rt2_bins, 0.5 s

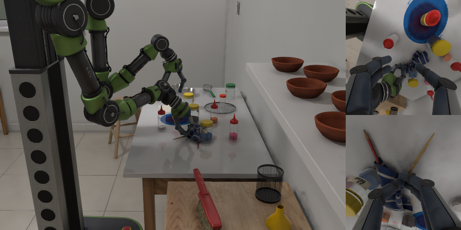R 453 177 31, 21 7 -98, -97 14 -20, 0, tips 0 -4 145, 12 -1 146, -12 4 148. L 388 310 193, 1 -18 -98, 84 53 -9, 50, tips 0 34 145, 12 -33 147, -12 -33 146. Base. Camera 507 -1347 728, -7 93 -37, 100 7 -1

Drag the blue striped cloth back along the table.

0 120 122 129 128 129 126 255 128 128 128 128 128 128 128 128 128 128 128 128 128 128 128 153 128 128 128 128 128 128 128 128 128 128 128 128
